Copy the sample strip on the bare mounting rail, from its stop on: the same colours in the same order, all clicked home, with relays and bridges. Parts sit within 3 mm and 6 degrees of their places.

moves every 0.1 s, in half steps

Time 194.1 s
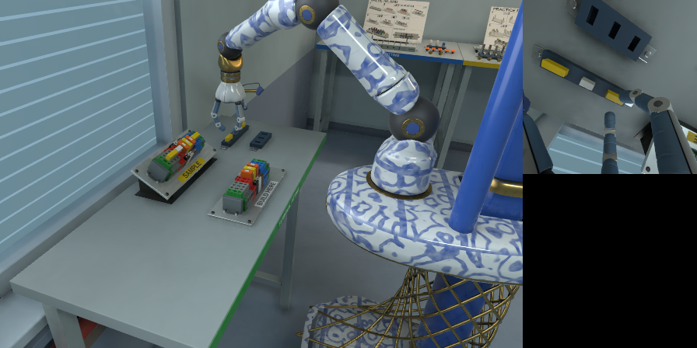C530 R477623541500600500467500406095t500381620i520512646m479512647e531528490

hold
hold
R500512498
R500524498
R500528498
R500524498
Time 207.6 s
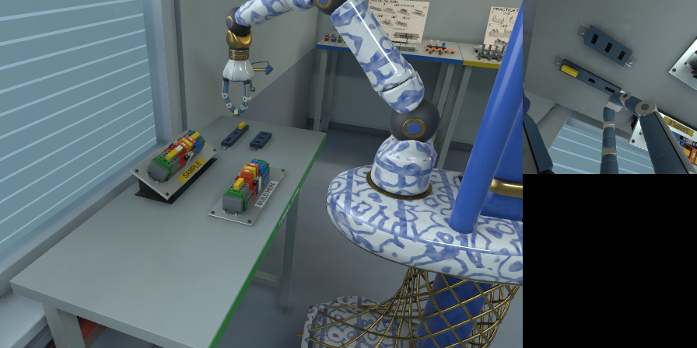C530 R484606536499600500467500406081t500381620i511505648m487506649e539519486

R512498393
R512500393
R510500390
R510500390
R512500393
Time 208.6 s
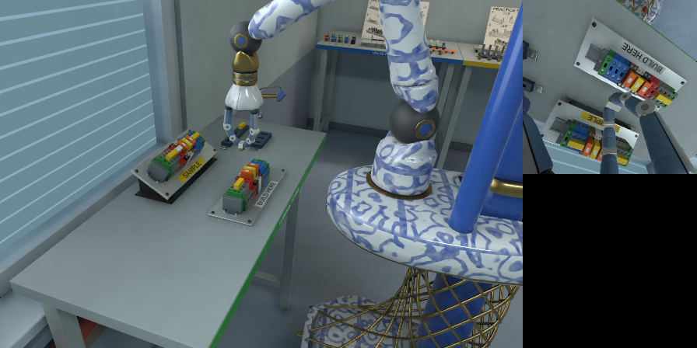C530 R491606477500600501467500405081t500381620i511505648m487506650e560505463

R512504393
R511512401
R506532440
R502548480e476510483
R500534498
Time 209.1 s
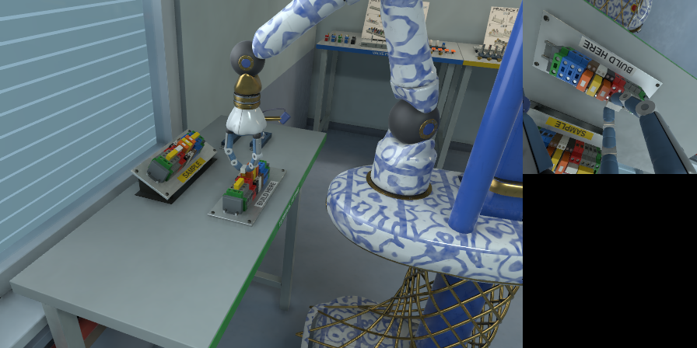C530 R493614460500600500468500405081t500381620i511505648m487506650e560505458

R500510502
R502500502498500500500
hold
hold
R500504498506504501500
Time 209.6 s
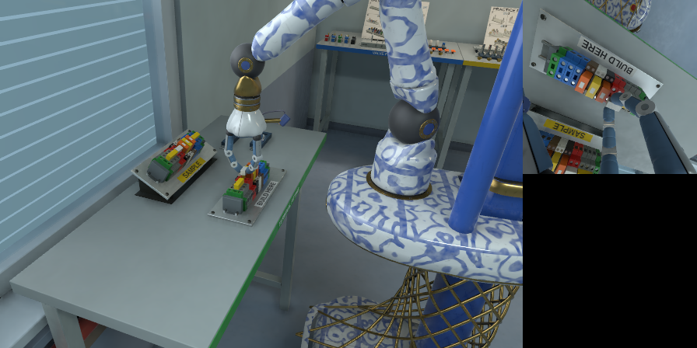C530 R493615460500600500467500406081t500381620i511504648m487506650e559505457

R498506496512508501500
R498506496510506501500
R500506500
R502506502
R500506500
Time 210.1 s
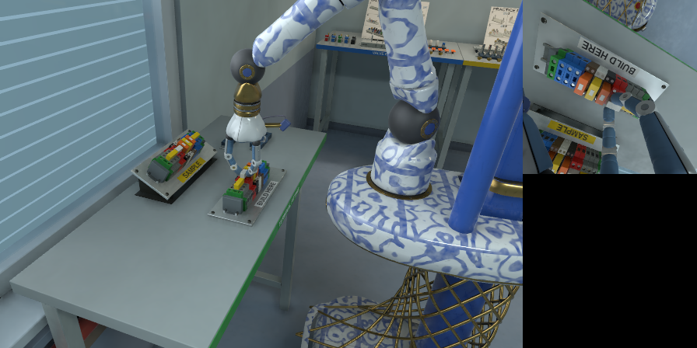C530 R493616459500600505464505407081t500381620i511504648m487506650e559506455

hold
hold
hold
R502504500
R500510500
R500510500
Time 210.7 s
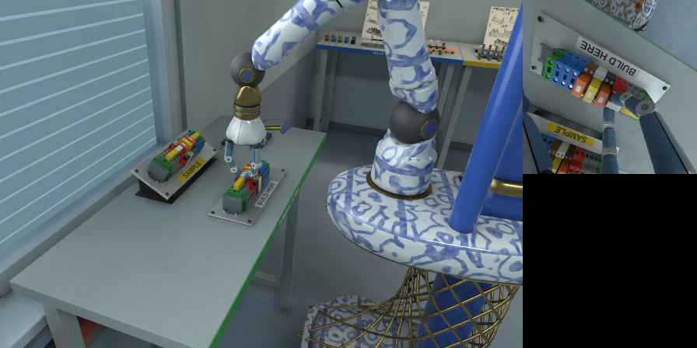C530 R493618459500600505464505407081t500381620i511505648m487506650e558506455

R500508500
hold
R500502500
hold
hold
Ri504502500m496502500
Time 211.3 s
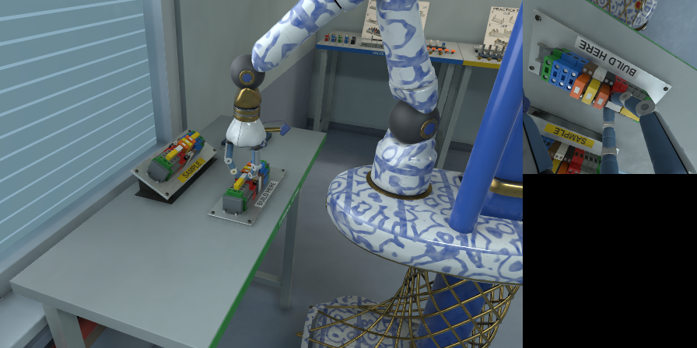C530 R493619459500600505464505407081t500381620i511504648m487506649e557506455

hold
hold
Ri503502500m496503500
Ri504503500m495504500
Ri505503501m494504502
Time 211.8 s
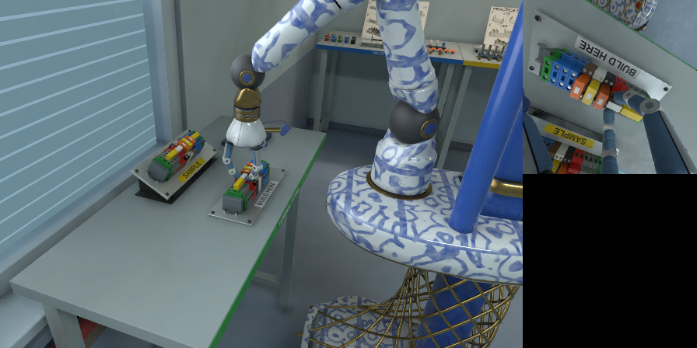C530 R493619459500600505464505407088t500381620i516507648m483508649e557506455

Rm495504503
Ri505503502m498501502
Ri505503501m499500501
Rm500500501
Rm500499501
Ri502501501m500498501
R500498500i499500500
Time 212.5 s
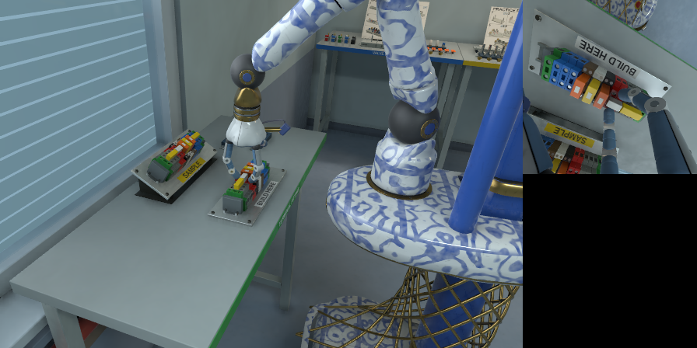C530 R493619459499600505464505407093t500381620i522511649m482509650e557506455

R502476500i497499500m499498500
R499454508i497499499m499500499
R497454544i499500499m497503500
R495468584498500500500i501501499m498504500
R495484606i501502499m498504500
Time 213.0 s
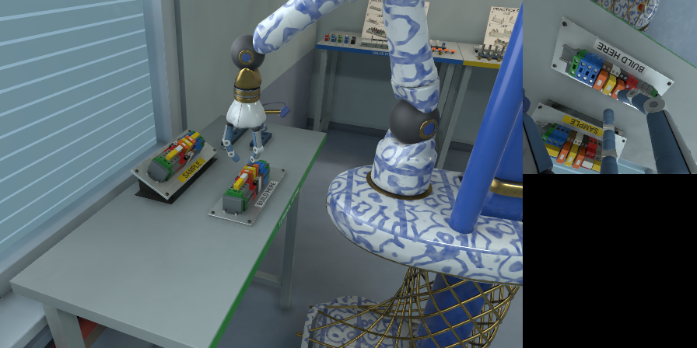C530 R493610469499600505464504407093t500381620i520510648m480510650e561504459

R496494612m497504500
R494500610500498500500i500501499m497503500
R494500612m498502499
R496500612500500500500e467516527
R496500612500500500500m500500499e463520528
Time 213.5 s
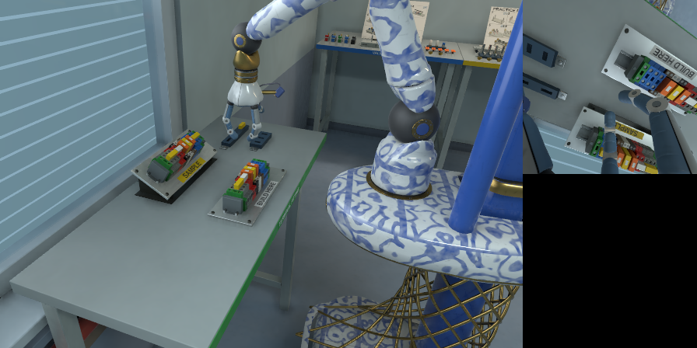C530 R491609500500600503465502406096t500381620i520511647m477513649e554507467

R494500610500498500500m501499498
R496500610m502499498
R496500610500500500500m502499498
R494500612m502499499
R494500610500500500500
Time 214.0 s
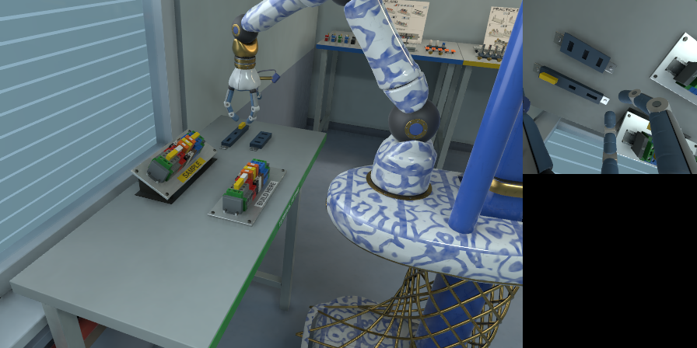C530 R488609531500600501466501406094t500381620i520512647m480512647e544515480

R494500610500498500500
R494502610
R494508608500500502500e471554565
R495528598
R495548582
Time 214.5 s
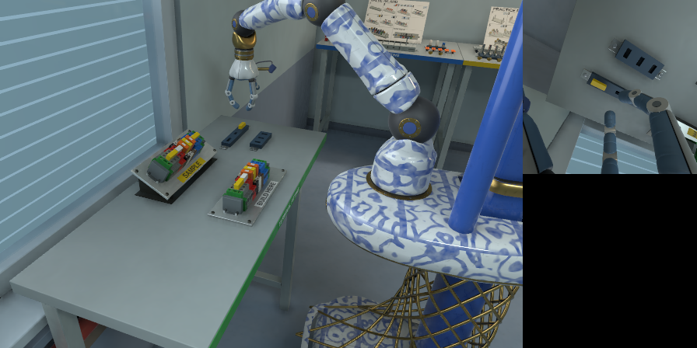C530 R487612560501600500467500406094t500381620i520512647m480512647e535529499

R497560548
R498560516
R498536498502498500500
R500512498
hold
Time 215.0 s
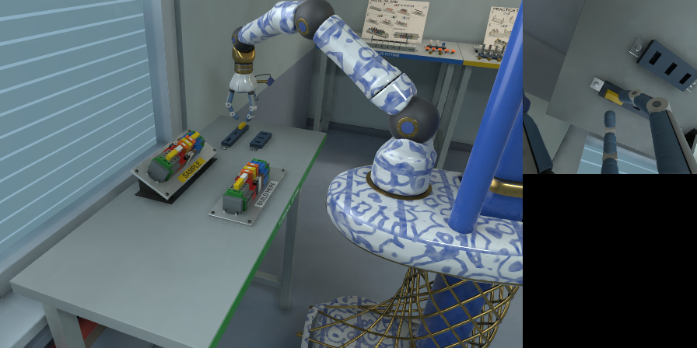C530 R486623566501600500467500405094t500381620i520512647m480512647e532536505

hold
R498510500500502502500
R500522500
R500528500
R500526498
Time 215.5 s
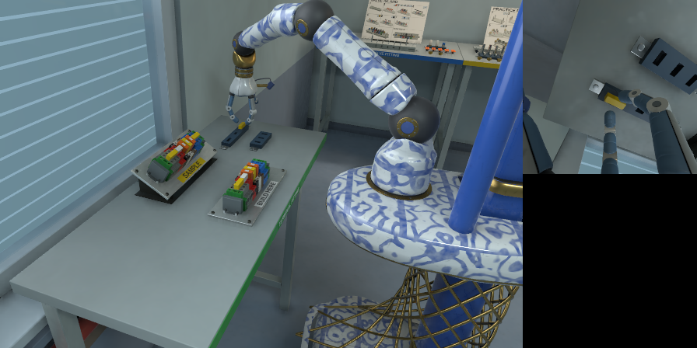C530 R486627566500600500467500406094t500381620i520512647m480512647e532538506

R500516500
hold
hold
hold
Ri496498501m503498501
hold
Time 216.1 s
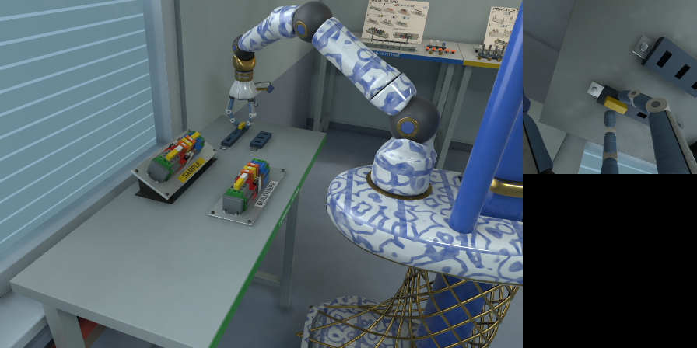C530 R486629567500600500466500406092t500381620i519511648m481511647e532538506

Rm504498501
Ri496498500m504498500
Ri496498500m504498500
Ri496498500m504498500
Ri496497500m504498500
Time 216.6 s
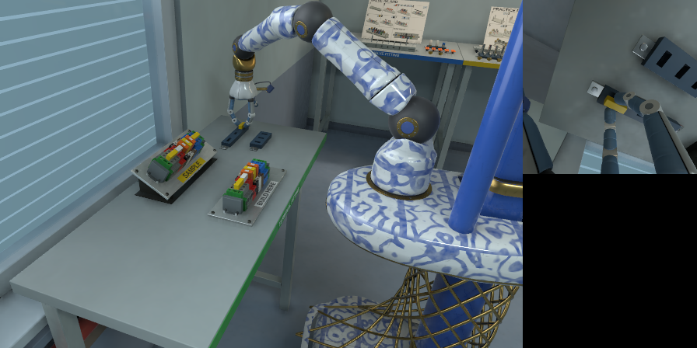C530 R486629566500600500466500406084t500381620i513508649m487508648e532538506

Ri495497499m504497500
Ri494497498m504497499
Ri493497498m505497499
Ri494497498m506497498
hold
R502498500
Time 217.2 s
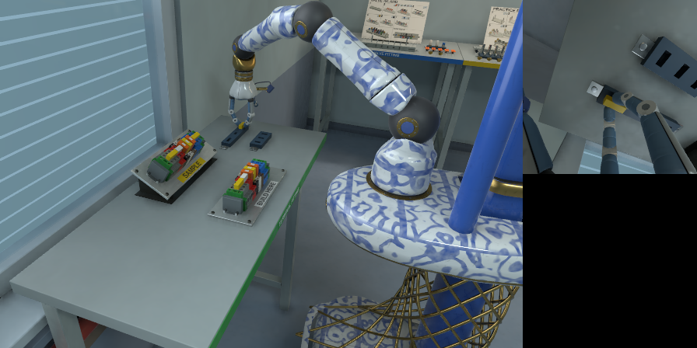C530 R486629566500600500466500406081t500381620i512506649m488506649e532538506

R502488500
R500472498
R502444484
R504422466
R509430435e520440442
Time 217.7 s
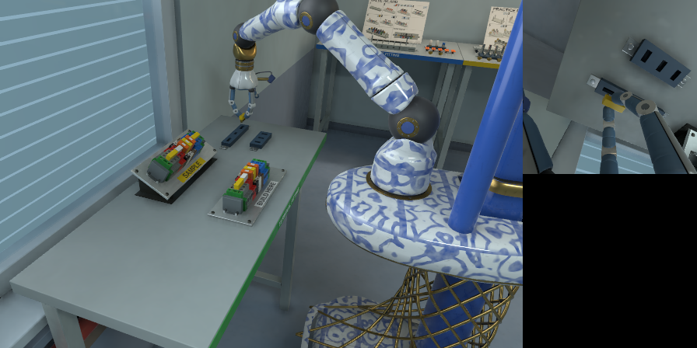C530 R486618563499600500466500406081t500381620i512505649m488505649e535531502

R514450405
R516470389
R516486385
R517496383
R517498381
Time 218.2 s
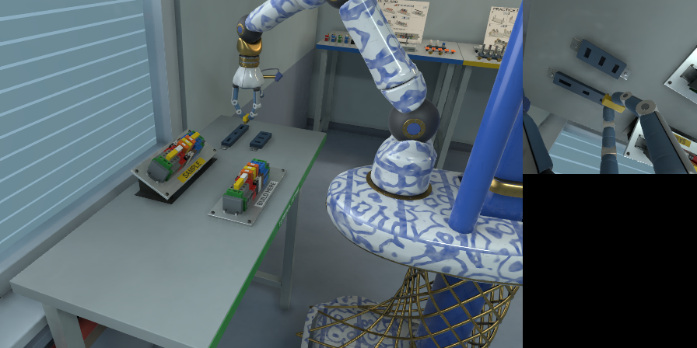C530 R491610534499600501467501406081t500381620i512505649m488505649e545514482

R517500381496498498500
R517500383
R517500383
R517502381
R517504383
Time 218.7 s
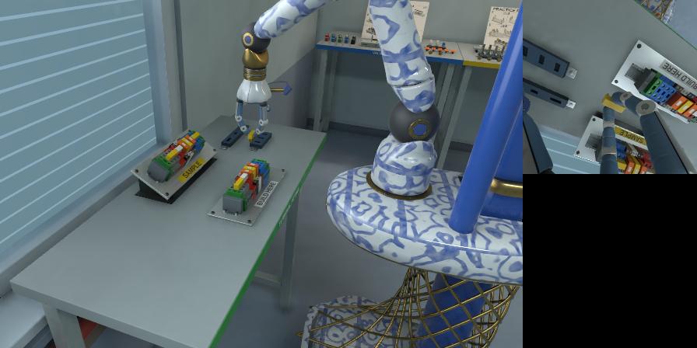C530 R497611501500600500467500406081t500381620i512505649m488505649e558506469

R516508387
R512516409
R509522437
R506516466
hold
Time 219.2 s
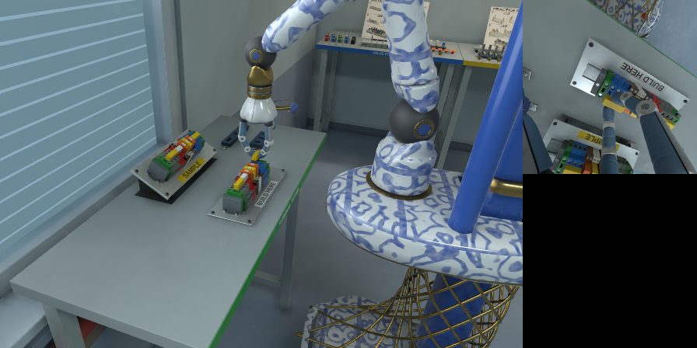C530 R500615480500600500467500405081t500381620i512505649m488505649e563504464

hold
R498500500498498500500
hold
hold
R500504500502502502500
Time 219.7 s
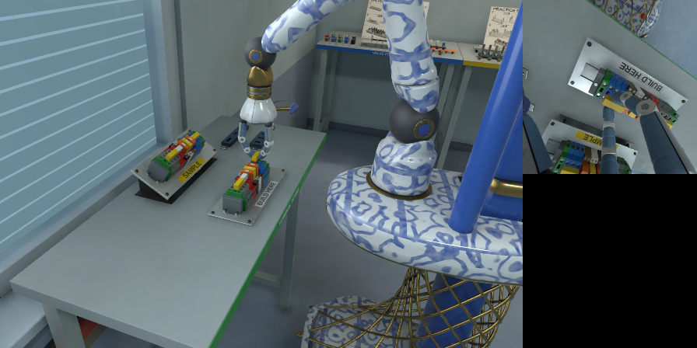C530 R500615480501600499468499405081t500381620i512505649m488505649e563504464

R498508498
R498506496502500502500
R500506498
R502506500
R500506500
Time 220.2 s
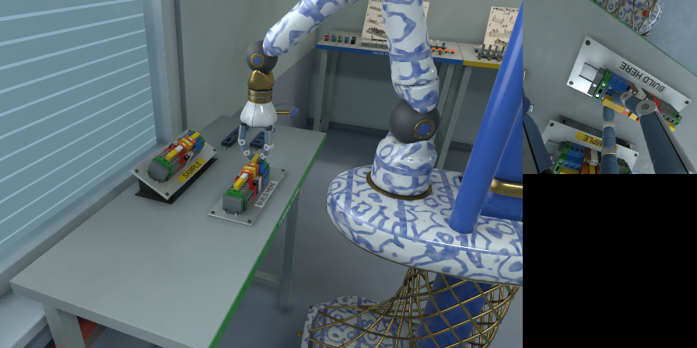C530 R500617480499600500468500405081t500381620i512505649m488505649e562504464

hold
hold
hold
R502504502e493502491
R502510502e491502491
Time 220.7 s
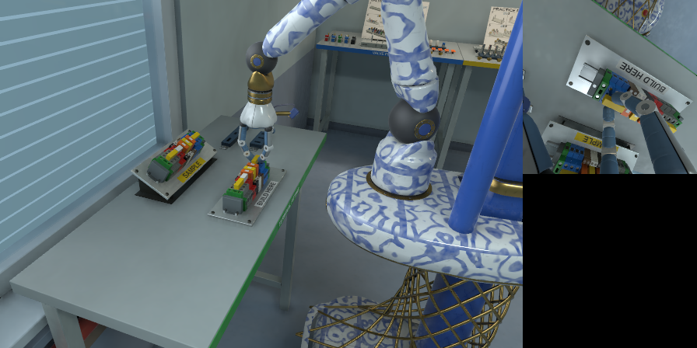C530 R500617480499600500468500405081t500381620i512505649m488505649e561504463

R500510500e492502497
R500508500e494502501
hold
R500502500
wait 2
Ri504502500m496502500
hold
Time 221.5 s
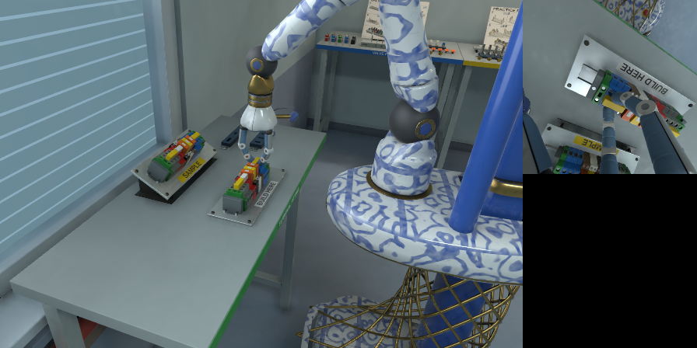C530 R500619480499600500468500405081t500381620i512505648m487505649e560504463

hold
Ri503502500m497503500
Ri504503500m497503500
Ri504503500m496503500
Ri505504501m495503501
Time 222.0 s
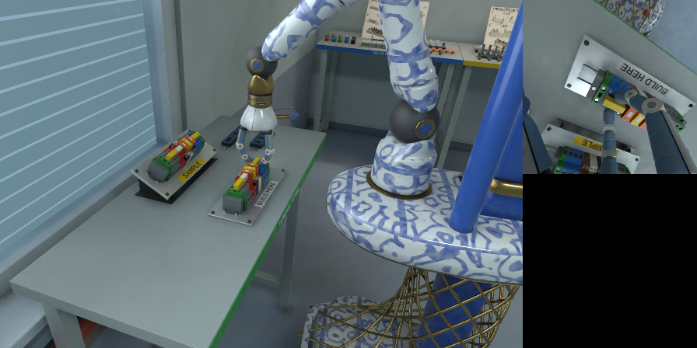C530 R500619480499600500468500405089t500381620i517508648m482508648e560504463

Ri507504502m495502501
Rm497501502
Ri503501502m499499502
Ri499499501m502497501
Ri497497500
R500500500i498498500
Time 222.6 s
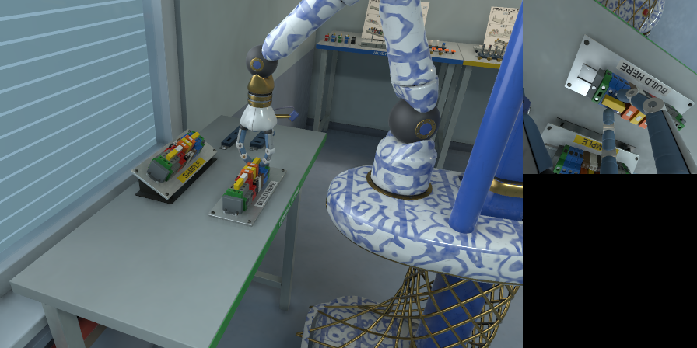C530 R500619480499600500468500405092t500381620i520509649m481508650e560504463

R502486500i499500500m501500500
R504466500i502502500m499501500
R506442499t500514513i508506498m493506498
R512424497500500498500t500523520i516511498m486510497
R523412494t500526519i523515498m479514497
